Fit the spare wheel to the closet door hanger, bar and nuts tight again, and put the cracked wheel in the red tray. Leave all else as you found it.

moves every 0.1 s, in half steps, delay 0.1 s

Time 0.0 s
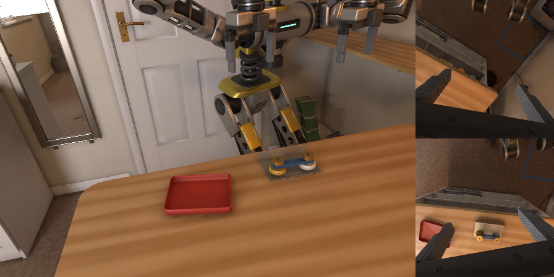C530 R523551421500600500585500552110e460506455 L597557444500600500585500552110e644533490

hold
B500500497
B500500490
B500500481
B500500472
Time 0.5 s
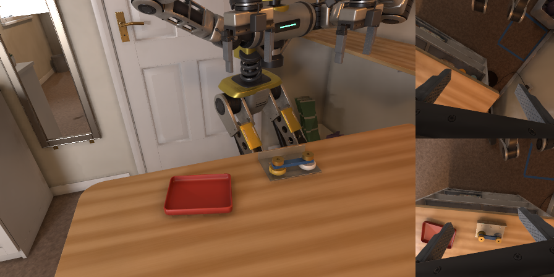C530 R521551422500600500586500551110e459506456 L595557443500600500586500551110e643533488

R498500500 B500500463
L498500500 B500500454
B500500447
L497500499 B500500440
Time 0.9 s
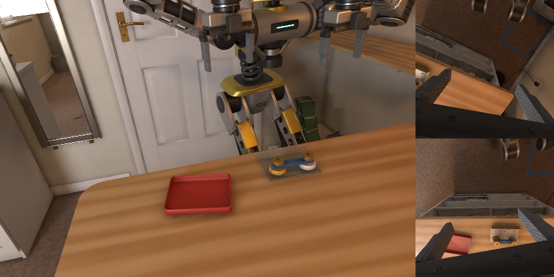C530 R507551427500600500592500540110e450506467 L583557439500600500592500540110e638533478

B500500434
R498500501 B500500429
B500500426
B500500423
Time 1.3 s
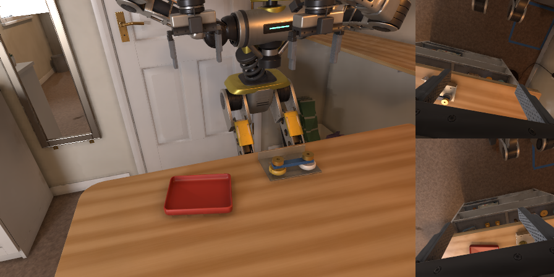C530 R482551441500600500599500517110e436506495 L559557434500600500599500517110e620533458

B500500422
B500500421
B500500422
B500500424
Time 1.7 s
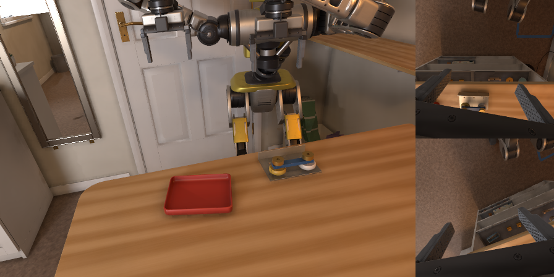C530 R464551457500600500600500495110e431506517 L538557434500600500600500495110e605533447

B500500427
B500500431
B500500436
B500500443
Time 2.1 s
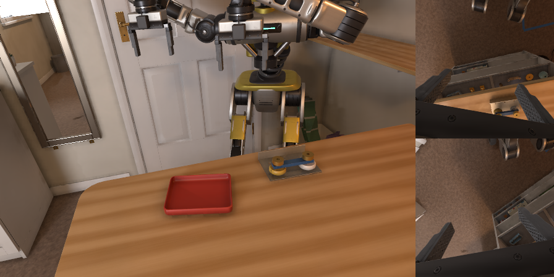C530 R448551481500600500596500471110e431506551 L514557440500600500596500471110e579533435

B500500450
B500500457
R501500498 B500500466
L503500499 B500500475
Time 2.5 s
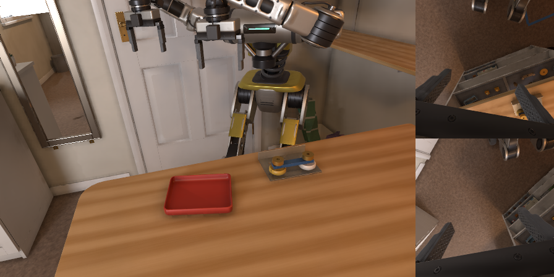C530 R442551495500600500591500459110e433506564 L502557446500600500591500459110e568533433

B500500484
R501500498
B506500499
B518500500
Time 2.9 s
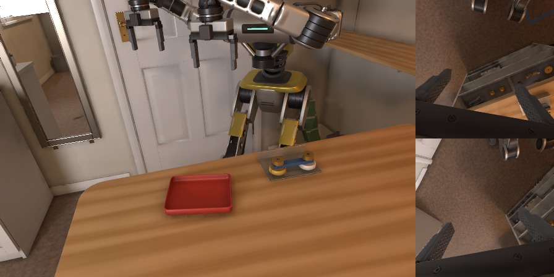C530 R441551499500600500590500456110e435506570 L499557448500600500590500456110e563533432

B532500500
B543500500
B552500500
B558500500
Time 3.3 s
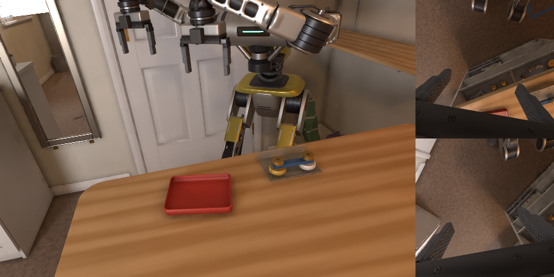C530 R434551485500600500590500456110e430506559 L492557434500600500590500456110e557533421

B560500500
B559500500
B555500500
B548500500
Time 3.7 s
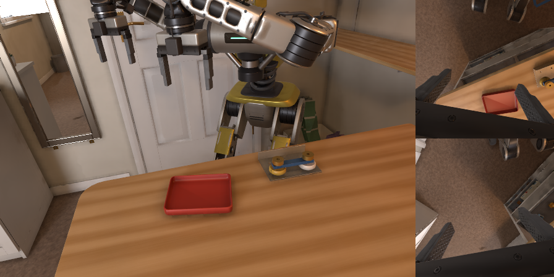C530 R422551461500600500590500456110e418506535 L481557410500600500590500456110e545533397

B538500501
B527500501
B513500500
B503500502
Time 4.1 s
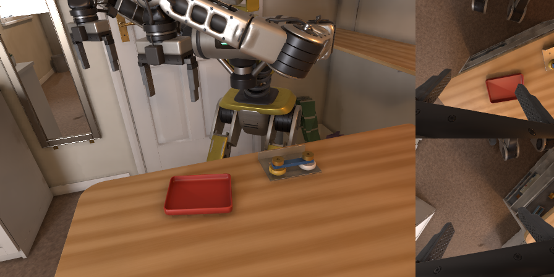C530 R415551447500600500590500456110e410506519 L474558396500600500590500456110e538533381

B499500508
B499500516
B500500525
R501500498 L501500498 B500500533
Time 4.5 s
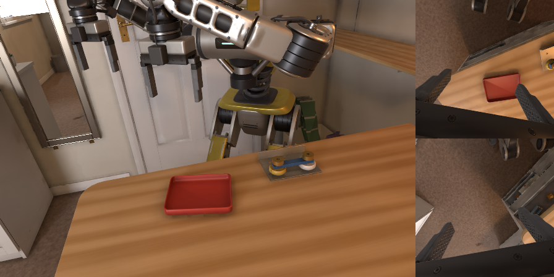C530 R417551443500600500591500459110e409506515 L477557395500600500591500459110e540533381

B501500541
L503500499 B501500548
B500500554
B500500559
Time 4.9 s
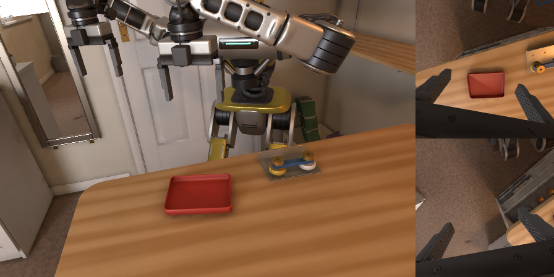C530 R423551428500600500596500472110e406506500 L490557388500600500596500472110e552533383

B500500565
R501500498 B500500570
B500500573
B500500576
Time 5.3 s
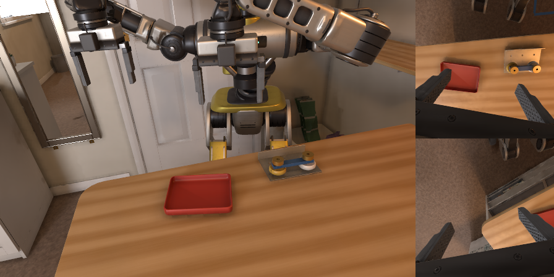C530 R436551408500600500600500492110e405505476 L510557383500600500600500492110e572533391

B500500579
B500500580
B500500581
B500500580
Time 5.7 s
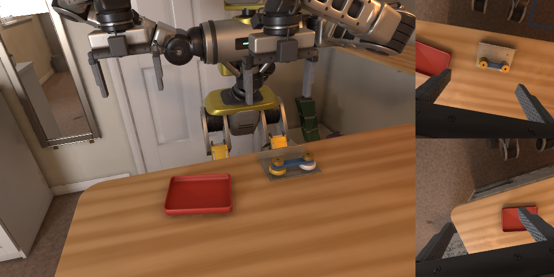C530 R457551389500600500599500516110e410505447 L535557382500600500599500516110e593533404

B500500579
B500500577
B500500574
B500500570
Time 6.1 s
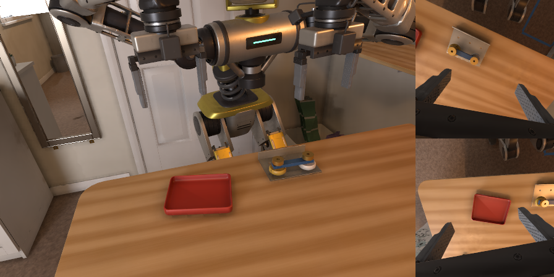C530 R482551375500600500592500540110e422505420 L559557387500600500592500540110e610533423

B500500566
B500500560
B500500554
B500500548
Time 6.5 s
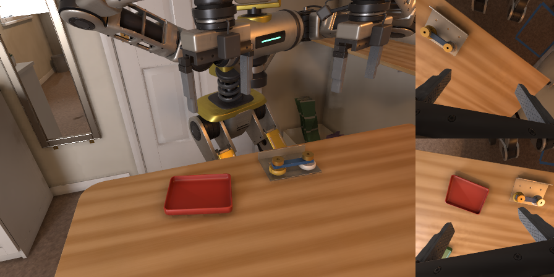C530 R504551368500600500582500557110e438505400 L577557396500600500582500557110e620533442

B500500542
R498500500 B500500534
B500500526
B500500518
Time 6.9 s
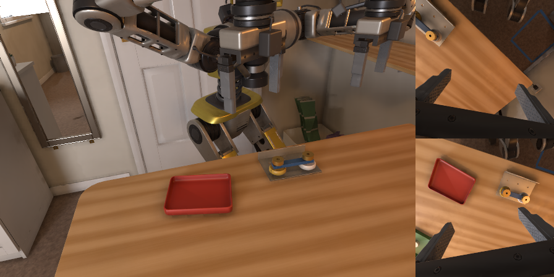C530 R518551367500600500575500567110e449506389 L587557402500600500575500567110e625533454

L498500498 B500500510
R498500500
hold
hold
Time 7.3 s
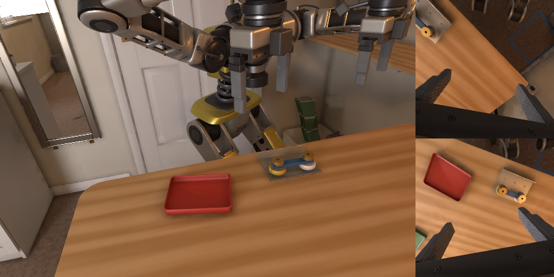C530 R521551366500600500573500569110e452506386 L589557404500600500573500569110e626533458

hold
R500500500500502500460 L500500500500500500460
R500502500500504500460 L498500500500498500460e502490504
R500502500500506500460 L498502500502498502460e500484502
R502502500500510500463 L498502500504498502500e502486506
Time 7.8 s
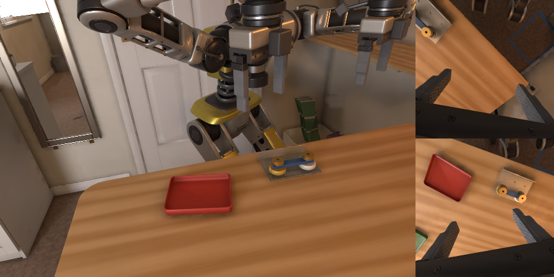C530 R521551367500600500574500567077e452506386 L589557404500600500572500569110e626532458

R502504502500514500500 L496502500502496504500e500488502
R502504502500518500500 L496502500504494504460e500492502
R502506502500522500500 L494504500504494504460
R502508502500526500500 L492504500504492504470e498492500
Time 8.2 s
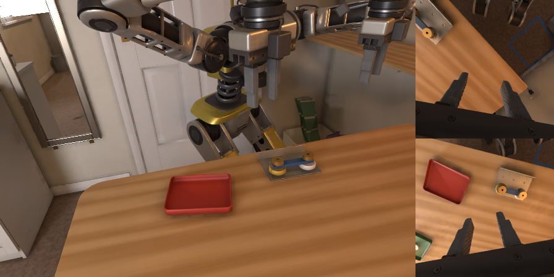C530 R521551367500600500580500559040e452505387 L588558404497600503570500571055e626530459

R502508502500530500500 L492506502506492506500e498490500
R502508504500532500500 L492506500506490508500e498490500
R504510504500534500500 L490508500506490508500e498494500
R504510502500536500500 L488506500508490508500e498492502
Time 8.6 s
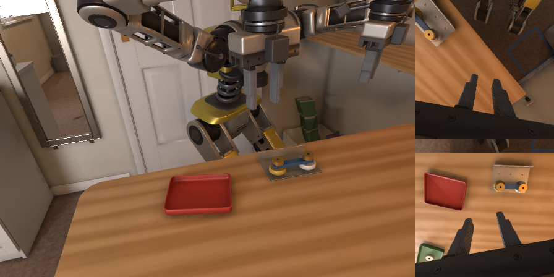C530 R522553367500600500592500540040e452504387 L586559404493600506566500576025e625528459

R504508502500538500500 L488506500508488510500e498492500
R504510504500538500500 L486508500508486510500e500490504
R504510504500536500500 L486510500508486512500e500488504
R502510504500536500500 L486508498508486512500e500490504
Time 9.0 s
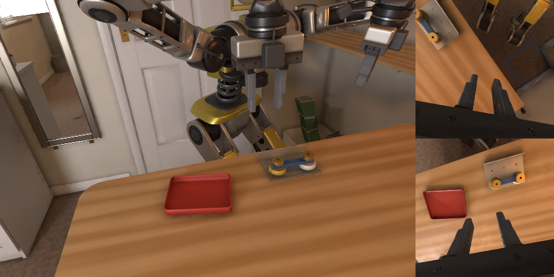C530 R522556368500600500599500512040e453502389 L583561404485598511558500581025e625526459

R502510502500538500500 L484508498508484512500e500502500
R504510502500538500500 L482510498508484514500e502512498
R504510504500536500500 L484512498508484516500
R504510504500536500500 L484512498508484514500
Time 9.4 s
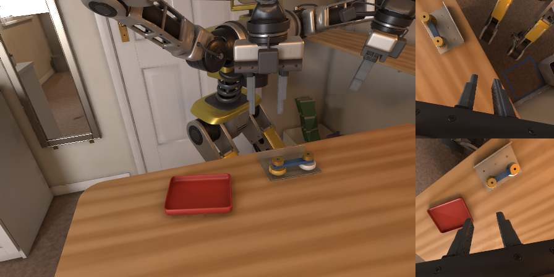C530 R523558369500600500599501483040e455499390 L580563403474595515548500588025e625526459

R502510504500538500500 L482510498506484514500
R502510502500538498500 L482510498506484514500
R504510502500536498500 L484512498506484514500
R504510502500536500500 L482512498506484516500
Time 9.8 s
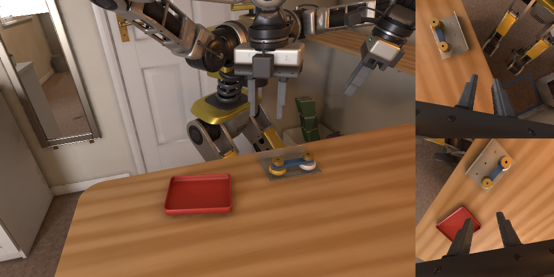C530 R524560369500600500589500455040e456497391 L576565403461591516537500593025e626530459

R504510504500538500500 L484510498504486516500
R502510504500538500500 L484510498504486514500
R502510504500536500500 L484510498504486512500
R504510504500536500500 L484512496502486512500
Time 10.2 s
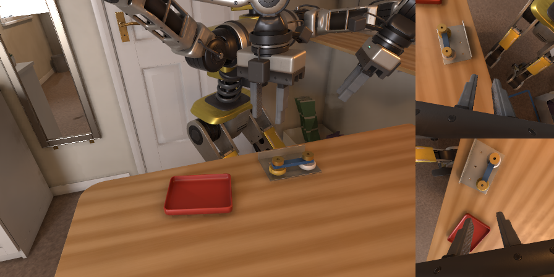C530 R525562370500600500573500432040e457494393 L572568402449585514526500597025e628535460

R504510502500538500500e506498498 L486512496502488514500e508532506
R504510502500538500500e502504494 L486510496502488514500
R502512502500536500500 L484512496502488512500
R502510504500536500500 L484510498502488512500
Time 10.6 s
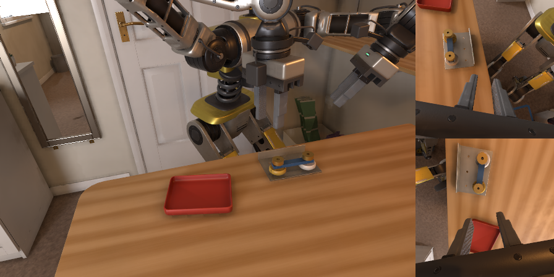C530 R525565371500600500550500413040e459493393 L569570401440579510516500599025e630541461

R504510504500538500500e504502496 L486510496502488512500
R504510502500538500500e502506490 L486512496502490512500
R504510502500536500500e506498498 L486512496502490512500
R504510504500536500500e504500498 L486512498500490512500
